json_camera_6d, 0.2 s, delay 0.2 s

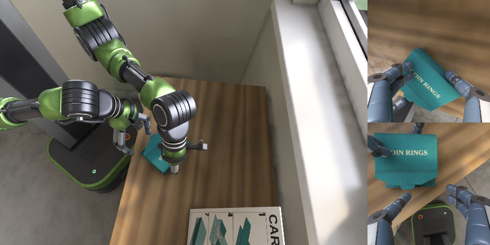R -147 58 631, 21 69 70, -59 65 -47, 70, tips 0 -44 146, 12 42 147, -12 44 147. L -22 94 623, 2 24 97, -6 97 -24, 63, tips 0 41 145, 12 -40 146, -12 -37 146. Base. Camera 1380, 0 -48 -88
{"right": {"position": [-0.147, 0.058, 0.631], "rotation": [0.777, 0.317, -0.543, -0.594, 0.653, -0.470], "gripper": 0.070, "thumb": [0.000, -0.044, 0.146], "index": [0.012, 0.042, 0.147], "middle": [-0.012, 0.044, 0.147]}, "left": {"position": [-0.022, 0.094, 0.623], "rotation": [0.998, 0.058, -0.030, -0.064, 0.969, -0.238], "gripper": 0.063, "thumb": [0.000, 0.041, 0.145], "index": [0.012, -0.040, 0.146], "middle": [-0.012, -0.037, 0.146]}, "base": [0.000, 0.000, 0.000]}

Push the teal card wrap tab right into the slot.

{"right": {"position": [-0.145, 0.059, 0.632], "rotation": [0.777, 0.317, -0.543, -0.594, 0.652, -0.470], "gripper": 0.063, "thumb": [0.000, -0.041, 0.146], "index": [0.012, 0.040, 0.147], "middle": [-0.012, 0.040, 0.147]}, "left": {"position": [-0.022, 0.095, 0.629], "rotation": [0.997, 0.064, -0.034, -0.071, 0.965, -0.253], "gripper": 0.063, "thumb": [0.000, 0.042, 0.145], "index": [0.012, -0.041, 0.146], "middle": [-0.012, -0.038, 0.147]}, "base": [0.000, 0.000, 0.000]}
